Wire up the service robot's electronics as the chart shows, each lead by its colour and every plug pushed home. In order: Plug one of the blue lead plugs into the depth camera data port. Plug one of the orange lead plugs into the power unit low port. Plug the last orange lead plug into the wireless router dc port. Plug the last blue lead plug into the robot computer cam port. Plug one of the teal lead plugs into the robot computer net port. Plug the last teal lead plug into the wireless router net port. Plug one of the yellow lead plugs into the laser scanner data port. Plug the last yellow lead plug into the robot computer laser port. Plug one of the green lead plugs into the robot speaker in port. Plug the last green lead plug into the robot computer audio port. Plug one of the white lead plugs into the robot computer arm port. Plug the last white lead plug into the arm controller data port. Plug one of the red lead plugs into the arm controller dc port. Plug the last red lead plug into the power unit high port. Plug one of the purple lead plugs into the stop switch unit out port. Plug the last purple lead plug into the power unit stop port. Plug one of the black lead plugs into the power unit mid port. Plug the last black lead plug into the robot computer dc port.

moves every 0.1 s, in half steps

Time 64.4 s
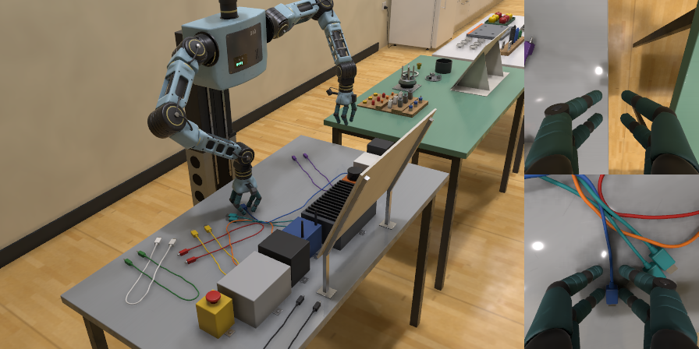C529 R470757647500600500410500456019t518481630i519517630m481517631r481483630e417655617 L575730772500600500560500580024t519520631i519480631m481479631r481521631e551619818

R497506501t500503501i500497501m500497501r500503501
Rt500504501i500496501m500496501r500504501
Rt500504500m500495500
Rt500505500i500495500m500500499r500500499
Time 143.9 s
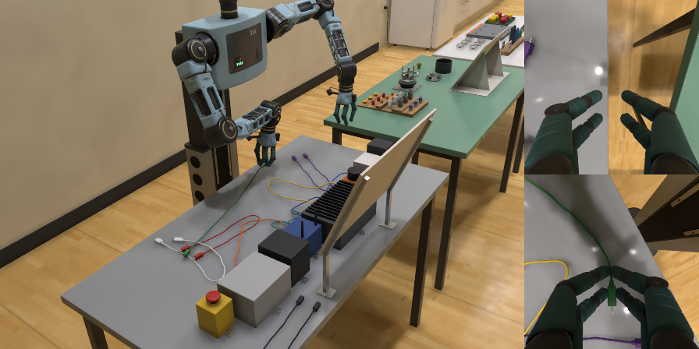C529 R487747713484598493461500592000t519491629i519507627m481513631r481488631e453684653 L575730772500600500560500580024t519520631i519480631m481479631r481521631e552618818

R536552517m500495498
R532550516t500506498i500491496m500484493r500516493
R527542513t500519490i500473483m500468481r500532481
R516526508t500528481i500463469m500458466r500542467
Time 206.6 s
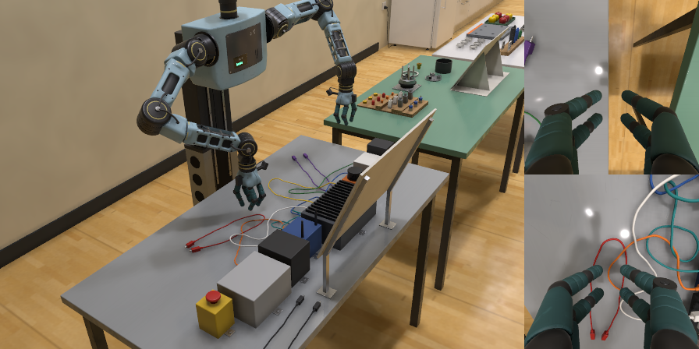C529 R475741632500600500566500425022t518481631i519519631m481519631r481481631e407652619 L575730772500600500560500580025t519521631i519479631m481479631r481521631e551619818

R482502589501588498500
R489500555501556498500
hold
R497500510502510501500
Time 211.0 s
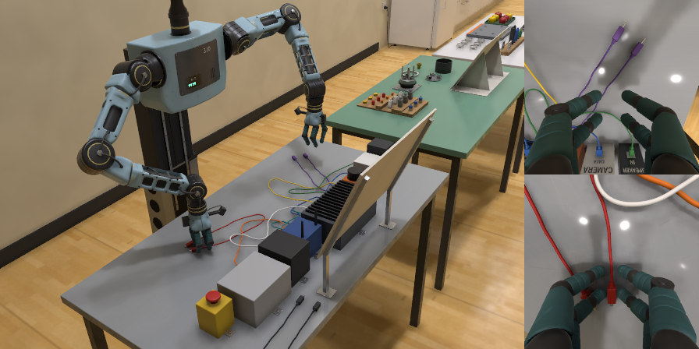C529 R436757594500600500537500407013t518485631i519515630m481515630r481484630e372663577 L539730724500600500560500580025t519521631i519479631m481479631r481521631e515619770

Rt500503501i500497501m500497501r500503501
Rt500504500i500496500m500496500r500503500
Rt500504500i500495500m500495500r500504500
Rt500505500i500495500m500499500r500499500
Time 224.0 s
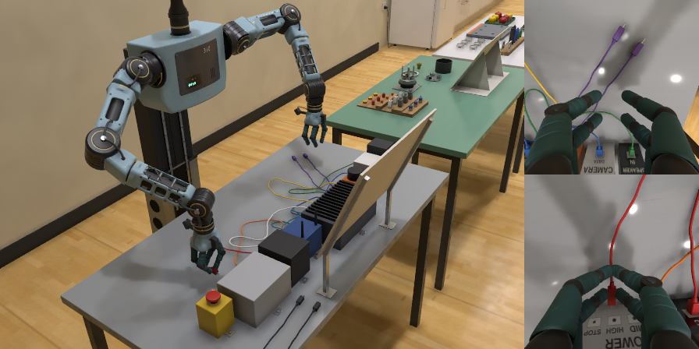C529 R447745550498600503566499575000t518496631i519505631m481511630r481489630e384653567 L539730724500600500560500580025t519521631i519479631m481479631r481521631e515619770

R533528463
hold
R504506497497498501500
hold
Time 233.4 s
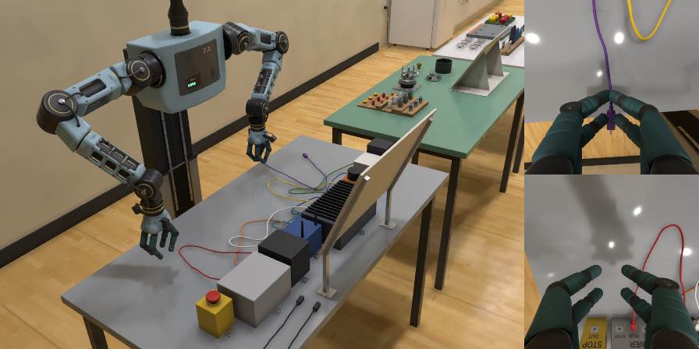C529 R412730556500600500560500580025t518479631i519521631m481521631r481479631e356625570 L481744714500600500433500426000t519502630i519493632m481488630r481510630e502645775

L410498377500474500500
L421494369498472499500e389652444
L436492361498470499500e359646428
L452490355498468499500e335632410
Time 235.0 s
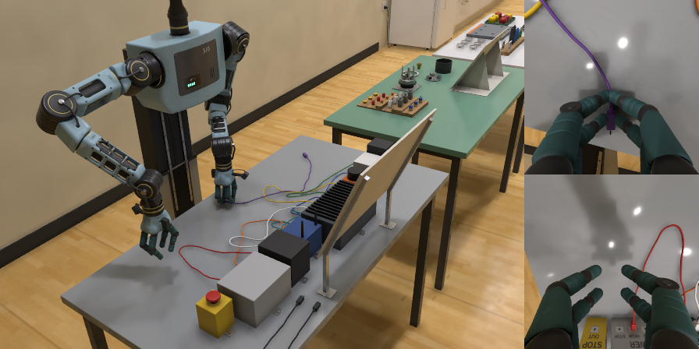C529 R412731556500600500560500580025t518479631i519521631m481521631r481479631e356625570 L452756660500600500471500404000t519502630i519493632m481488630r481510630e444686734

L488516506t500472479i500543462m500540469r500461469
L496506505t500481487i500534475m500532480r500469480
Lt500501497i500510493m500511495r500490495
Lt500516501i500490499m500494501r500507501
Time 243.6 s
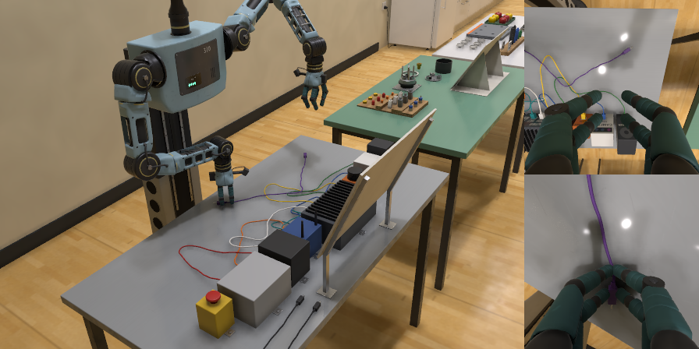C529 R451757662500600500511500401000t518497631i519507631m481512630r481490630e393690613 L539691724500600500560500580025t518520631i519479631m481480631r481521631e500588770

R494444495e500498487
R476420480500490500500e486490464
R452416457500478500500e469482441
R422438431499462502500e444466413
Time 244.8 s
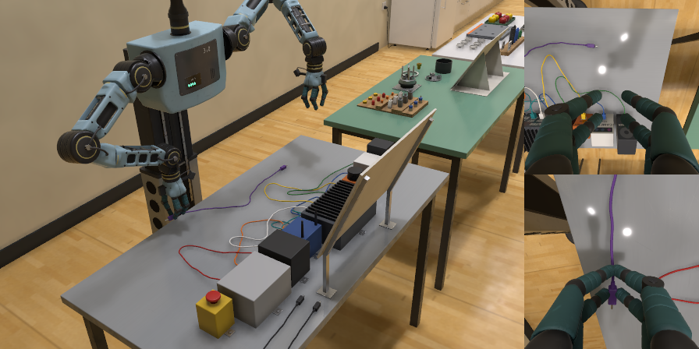C529 R411742620500600500572500431000t518498631i519507631m481512630r481490630e363654576 L539690724500600500560500580025t518520631i519479631m481480631r481521631e500588770

R406494364500450500500
R409494361500452500500
R410492359498452499500
R415488357498452499500
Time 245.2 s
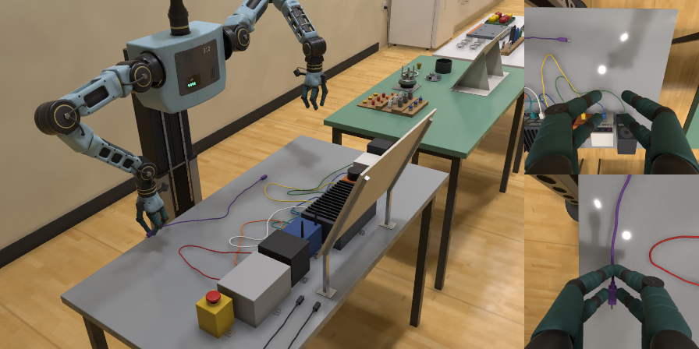C529 R396742597500600501589500454000t518498631i519507631m481512630r481490630e355630572 L539690724500600500560500580025t518520631i519479631m481480631r481521631e500588770

R425480355497450501500
R451464352497448501500
R481446351498444499500
R510430354498442499500
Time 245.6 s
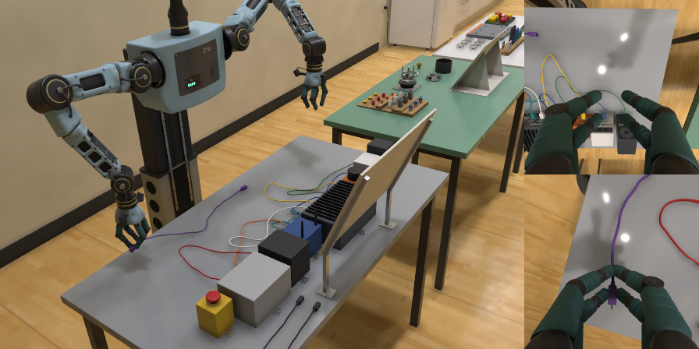C529 R388735573500600500598500482000t518498631i519507631m481512630r481490630e354614573 L539690724500600500560500580025t518520631i519479631m481480631r481521631e500588770

R531420362500442500500e505448507
R544414366500444500500
R553416372500442500500
R568440377501436498500
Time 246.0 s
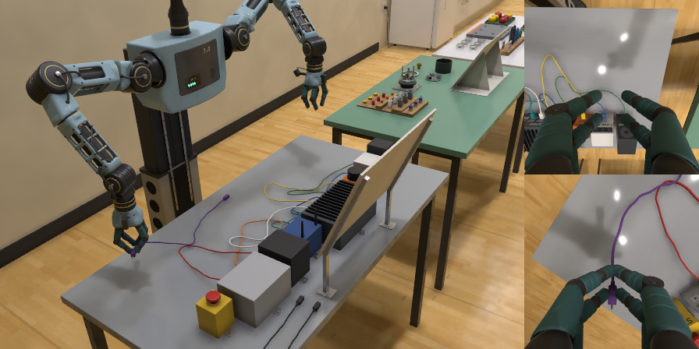C529 R395722550499600500599501515000t518498631i519507631m481512630r481490630e354607574 L539690724500600500560500580025t518520631i519479631m481480631r481521631e500588770

R584472385503428499500
R597522405503422499500
R605564424502422501500
R606594445502428501500
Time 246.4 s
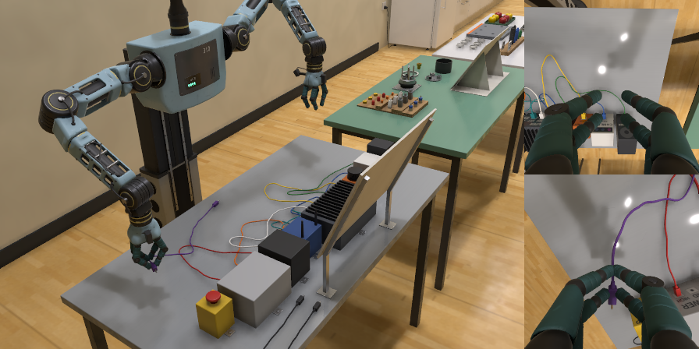C529 R411726534500600502584499555000t518498631i519507631m481512630r481490630e358625570 L539690723500600500560500580025t518520631i519479631m481480631r481521631e500588770

R603606456501434503500
R597602465498446504500
R589594467498458504500
R575578469496472503500
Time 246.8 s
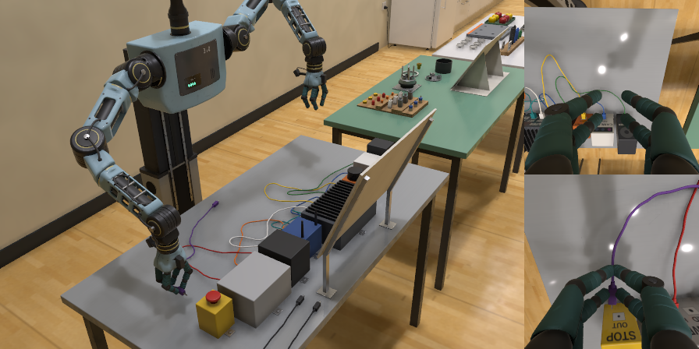C529 R425740527498600504566498575000t518498631i519507631m481512630r481490630e373651569 L539690723500600500560500580025t518520631i519479631m481480631r481521631e500588770

R560562471
R538540481496492500500
R520520490
hold
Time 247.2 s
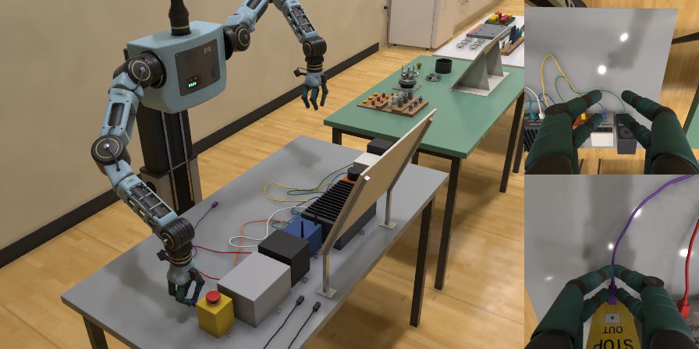C529 R433748523498600503560499580000t518498631i519507631m481512630r481490630e386659570 L539691724500600500560500580025t518520631i519479631m481480631r481521631e500588770

hold
hold
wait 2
R499500502
hold
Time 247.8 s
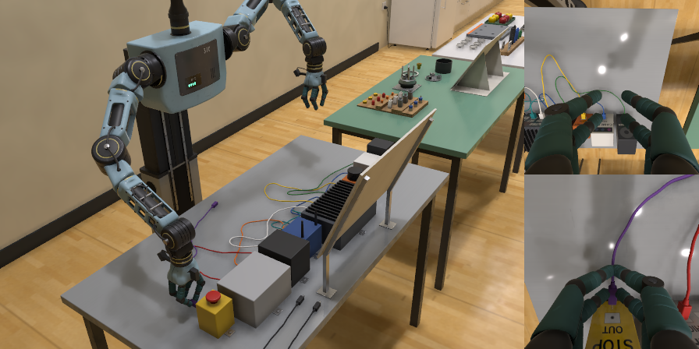C529 R434749523498600502560500580000t518498631i519507631m481512630r481490630e386659570 L539690724500600500560500580025t518520631i519479631m481480631r481521631e500588770

hold
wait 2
R504498495501496503500
R511498487501494503500
R516498485501494503500
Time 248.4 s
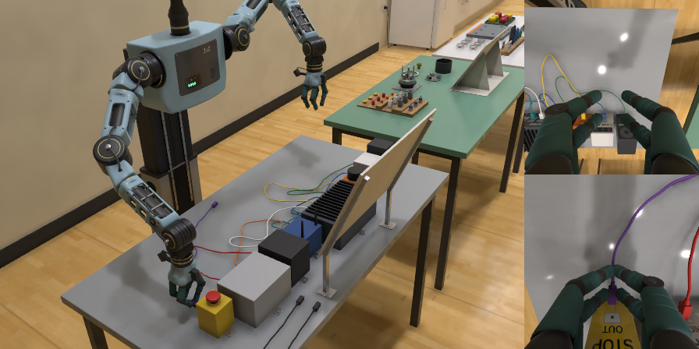C529 R434749522497600502559500581000t518498631i519507631m481512630r481490630e388660570 L539690724500600500560500580025t518520631i519479631m481480631r481521631e500588770

R518498486
R517498488
R513498491
R511498492
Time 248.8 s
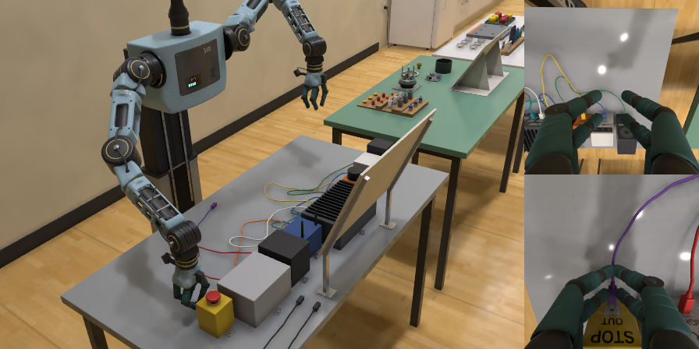C529 R437749520496600503558500582000t518498631i519507631m481512630r481490630e393660570 L539690724500600500560500580025t518520631i519479631m481480631r481521631e500588770

R510498494
hold
R506500496
hold
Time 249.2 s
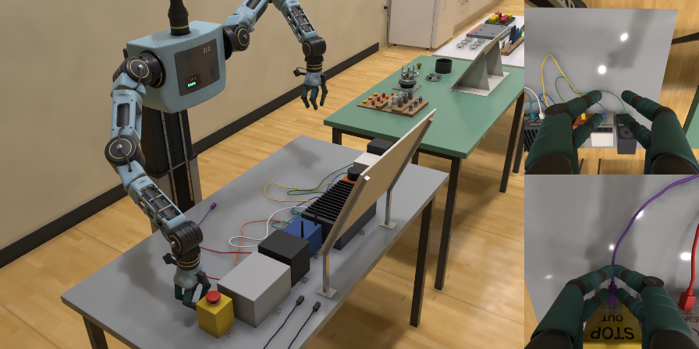C529 R438748519496600503558500582000t518498631i519507631m481512630r481490630e396660570 L539690724500600500560500580025t518520631i519479631m481480631r481521631e500588770

hold
hold
R500498500
hold
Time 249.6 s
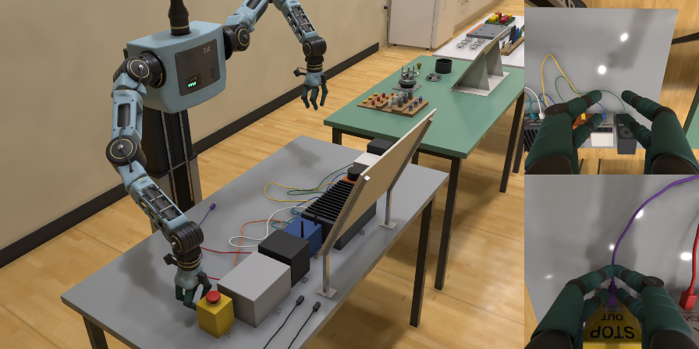C529 R438749519496600502558500582000t518498631i519507631m481512630r481490630e396660570 L539690724500600500560500580025t518520631i519479631m481480631r481521631e500588770

hold
R504500497
R508500493
R514498489
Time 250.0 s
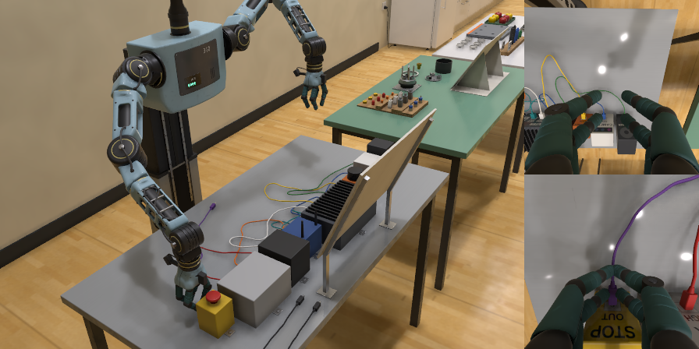C529 R439749519496600503558500582000t518498631i519507631m481512630r481490630e397660570 L539690724500600500560500580025t518520631i519479631m481480631r481521631e500588770

R518498486
R517498488
R516500490
R504502497
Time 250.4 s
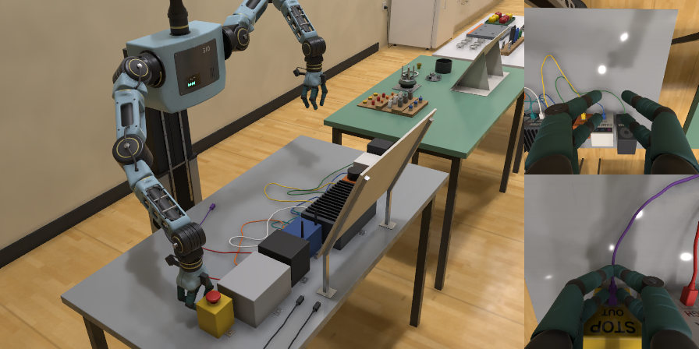C529 R440748518495600503558500582000t518498631i519507631m481512630r481490630e401660571 L539690724500600500560500580025t518520631i519479631m481480631r481521631e500588770

R493500505
R490500506
hold
hold
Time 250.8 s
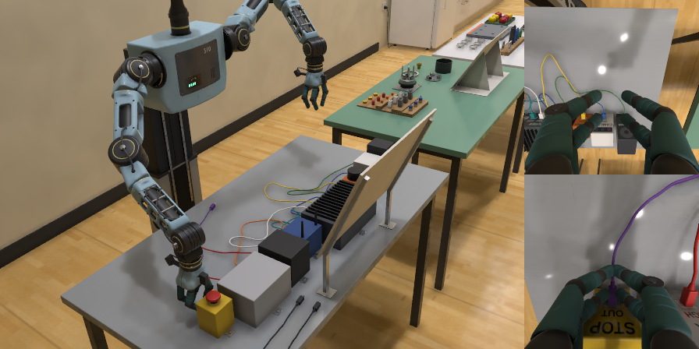C529 R440748518496600502558500582000t518498631i519507631m481512630r481490630e398660570 L539691723500600500560500580025t518520631i519479631m481480631r481521631e500588770

hold
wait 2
R496500503t500526481i500461468m500462473r500537473
Rt500510492i500478485m500477488r500521488
R497500501t500491499i500502498m500498499r500499499
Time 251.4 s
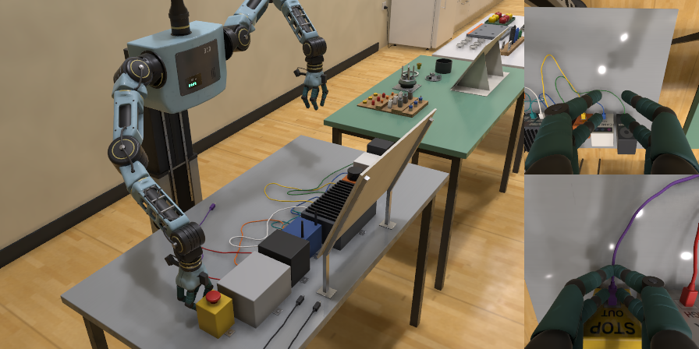C529 R440748518496600502558500582000t518497631i519507631m481513630r481490630e397660570 L539691724500600500560500580025t518520631i519479631m481480631r481521631e500588770

R497500501t500484501i500512500m500506501r500491501 L497498501
R497498501t500486501i500515501m500507501r500490501
R497492501i500512501m500507501r500491501
R495468506497500496500i500505500m500504500r500496501
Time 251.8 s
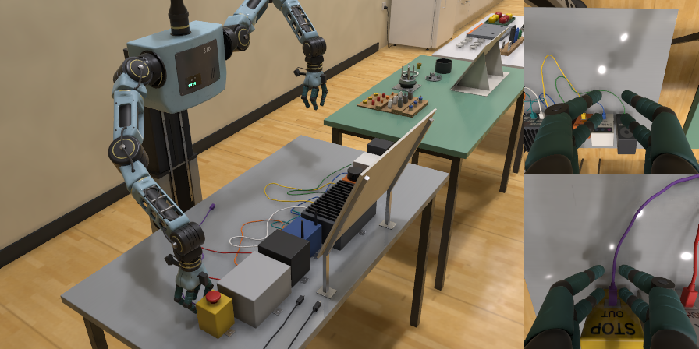C529 R439748518496600502558500582020t518482631i519518631m481518631r481481631e397660570 L539690724500600500560500580025t518520631i519479631m481480631r481521631e500588770

R491448522496498494500m500501500e422472487
R490446566495480493500r500501500
R489462615498460495500t500499500r500501500
R492482651502442496500
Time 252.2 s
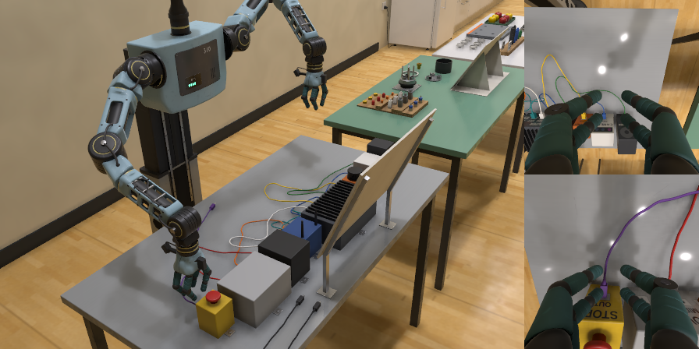C529 R438741526499600499550502586022t518481631i519519631m481520631r481480631e382655569 L539690723500600500560500580025t518520631i519479631m481480631r481521631e500588770

R494494666503434499500
R495500671504430500500
R497504672504430500500
R497504672504430500500
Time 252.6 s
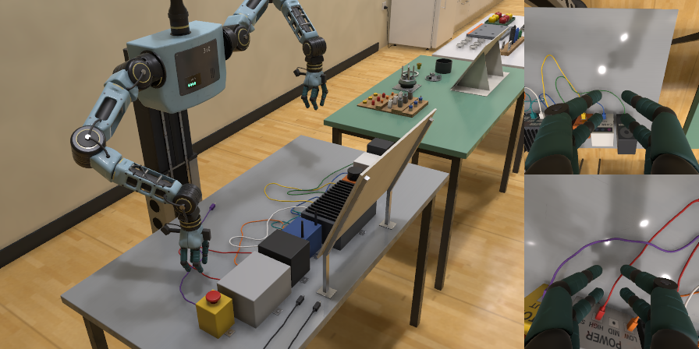C529 R438740553500600498514502599023t518480631i519519631m481520631r481481631e371651570 L539690724500600500560500580025t518520631i519479631m481480631r481521631e500588770

R496504669504430500500
R496504669503430499500
R496504669503428499500
R496504669503430499500
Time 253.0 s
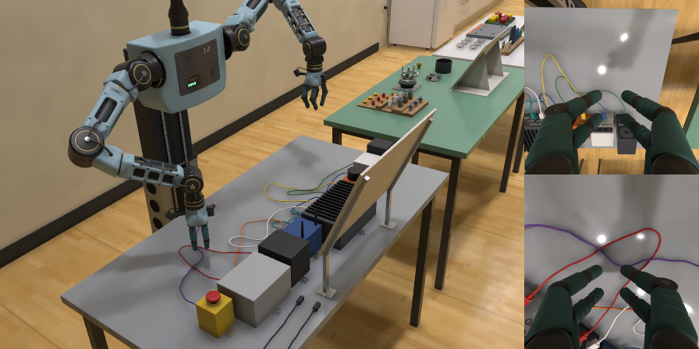C529 R438741581500600499474501597023t518480631i519519631m481520631r481481631e369653571 L539690724500600500560500580025t518520631i519479631m481480631r481521631e500588770

R497504667502430501500
R497504667502430501500
R498502666500430500500
R498502666500430500500
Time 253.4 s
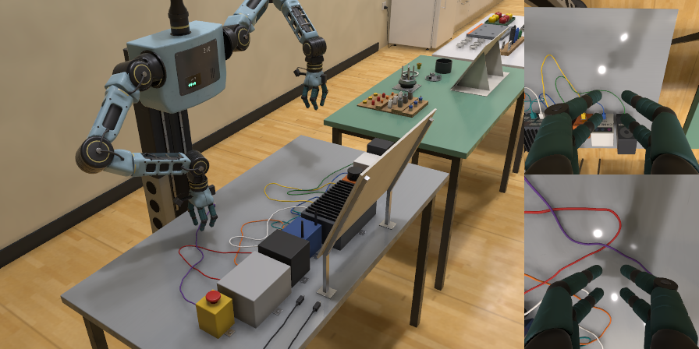C529 R437742608500600499438500579023t518480631i519519631m481520631r481481631e373662576 L539690724500600500560500580025t518520631i519479631m481480631r481521631e500588770

R498502666503430499500
R498502666503432499500
R497502658502434501500
R496502638500442500500
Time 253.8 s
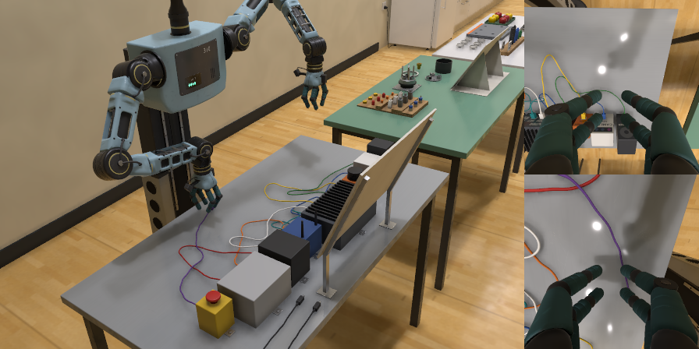C529 R437743635500600500413500549023t518480631i519519631m481520631r481481631e382674584 L539690724500600500560500580025t518520631i519479631m481480631r481521631e500588770

R496502609500454500500
R497500567501470498500
R497500534
hold
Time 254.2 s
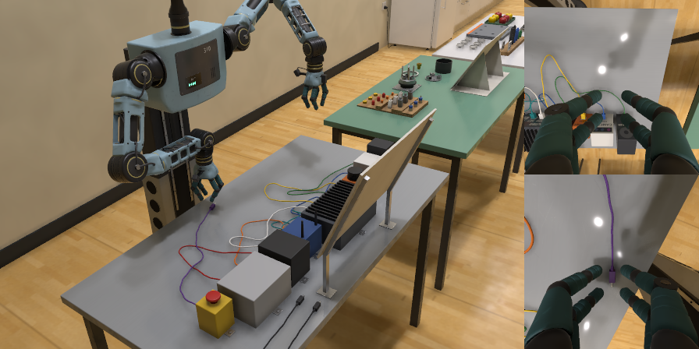C529 R437743650500600499404500529023t518480631i519519631m481520631r481481631e389680591 L539691724500600500560500580025t518520631i519479631m481480631r481521631e500588770

hold
hold
hold
hold
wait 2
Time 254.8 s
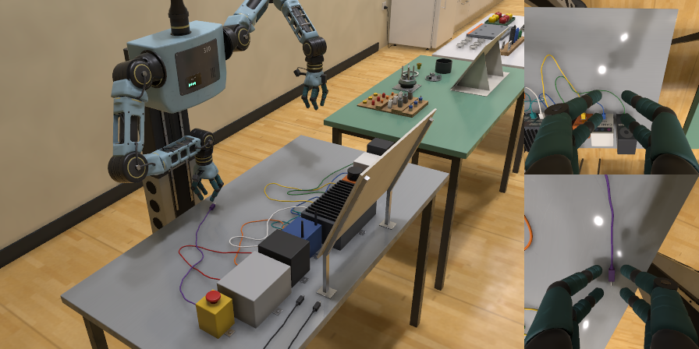C529 R437743650500600500404500529023t518480631i519519631m481520631r481481631e389680591 L539690724500600500560500580025t518520631i519479631m481480631r481521631e500588770

hold
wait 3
R495528496500502500500
R495556491500504500500
R495574491
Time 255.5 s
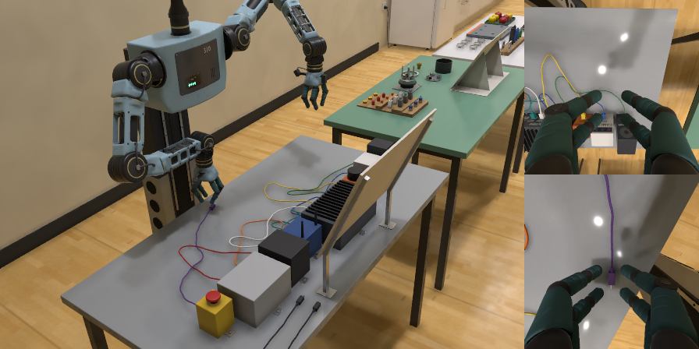C529 R437747649500600500405500530023t518480631i519519631m481520631r481481631e389681591 L539690724500600500560500580025t518520631i519479631m481480631r481521631e500588770

R494572495500504500500m500499500r500501500
R495554497t500505499i500492498m500492498r500509498
R496534498t500505500i500496500m500495500r500505500
R498516499i500496500m500496500r500505500
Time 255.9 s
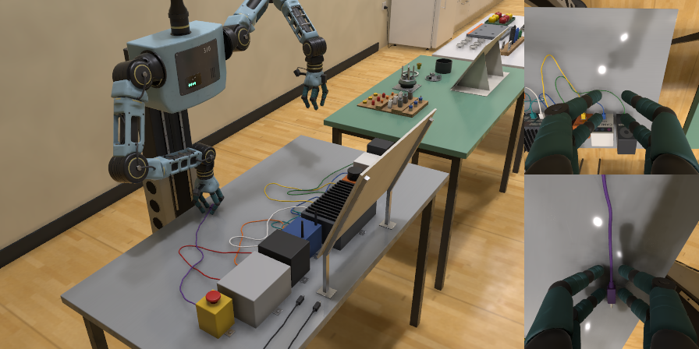C529 R437757649500600500405500531015t518484631i519515630m481515630r481486630e389682593 L539690724500600500560500580025t518520631i519479631m481480631r481521631e500588770

Rt500504501i500498501m500497501r500503501
Rt500504501i500497501m500496501r500504501
Rt500505500i500496500m500498500r500504500
Rt500506500i500495500m500501500r500499500
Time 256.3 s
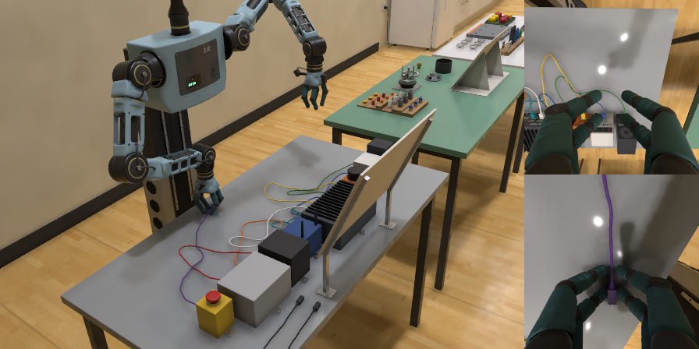C529 R437757649500600500405500531008t518488632i519513631m481514632r481487632e388681593 L539690724500600500560500580025t518520631i519479631m481480631r481521631e500588770

Rt500506499i500495500
Rt500506500i500496501r500499500
Rt500505500i500495500
Rt500505500i500495500
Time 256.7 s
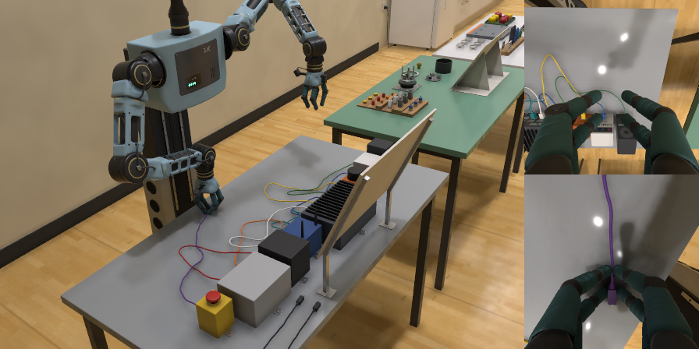C529 R437757649500600500405500531000t518493632i519509632m481515631r481486631e389682593 L539690724500600500560500580025t518520631i519479631m481480631r481521631e500588770

Rt500506500i500494500
Rt500506499i500493499
Rt500504498i500495498m500498499r500502499
Rt500516491i500477488m500480491r500521491
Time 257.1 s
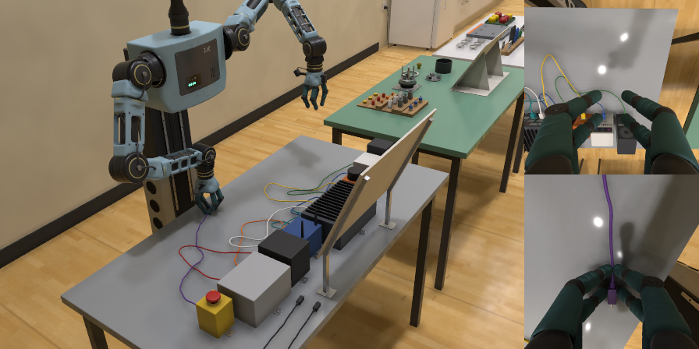C529 R437757649500600499405500531000t518494633i519509633m481515631r481486631e389682593 L539691724500600500560500580025t518520631i519479631m481480631r481521631e500588770

Rt500527483i500463474m500465479r500536478
Rt500533476i500455461m500457468r500542467
R499500497m500458468
R499474497
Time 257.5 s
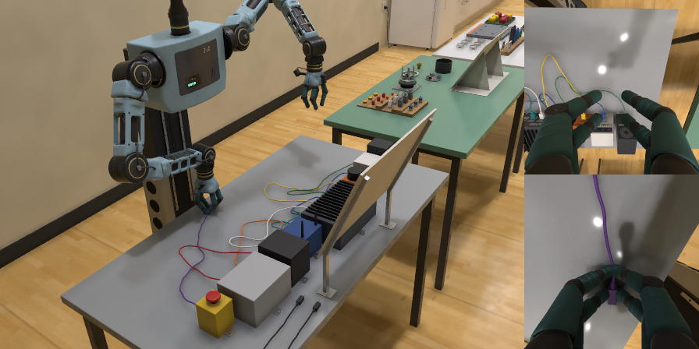C529 R436757649500600499405500531000t518497631i519506631m481512630r481490630e389682593 L539690724500600500560500580025t518520631i519479631m481480631r481521631e500588770

R498442495
R501412476500510500500
R502398450500524500500
R505404411500542500500
